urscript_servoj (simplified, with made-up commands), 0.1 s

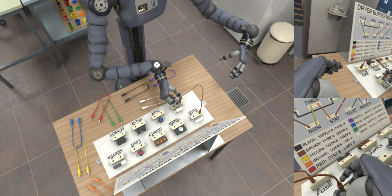R joints 31 29 -77 105 -32 -77 156, 539 -58 53, 70 49 -51, 61 -79 8, 9, tips 16 29 125, 15 64 126, 7 44 74, -10 40 66, -22 39 60. L joints 17 32 2 88 88 -74 -1, 539 236 140, -15 -79 -59, -96 25 -9, 96, tips 15 12 123, 21 -106 124, 4 -106 125, -13 -107 122, -28 -104 102. Torso joints 764. Camera 941 -442 1131, -42 20 -89, 51 86 -4
right: servoj([0.5480, 0.5042, -1.3471, 1.8389, -0.5639, -1.3407, 2.7302])
right: rq_move(230)
right: set_thumb([0.016, 0.029, 0.125])
right: set_index([0.015, 0.064, 0.126])
right: set_middle([0.007, 0.044, 0.074])
right: set_ring([-0.010, 0.040, 0.066])
right: set_little([-0.022, 0.039, 0.060])
left: servoj([0.2935, 0.5519, 0.0404, 1.5405, 1.5367, -1.2880, -0.0092])
left: rq_move(0)
left: set_thumb([0.015, 0.012, 0.123])
left: set_index([0.021, -0.106, 0.124])
left: set_middle([0.004, -0.106, 0.125])
left: set_ring([-0.013, -0.107, 0.122])
left: set_little([-0.028, -0.104, 0.102])
set_torso([0.764])

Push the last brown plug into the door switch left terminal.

right: rq_move(244)
right: set_thumb([0.015, 0.035, 0.125])
right: set_index([0.015, 0.059, 0.126])
right: set_little([-0.021, 0.039, 0.060])
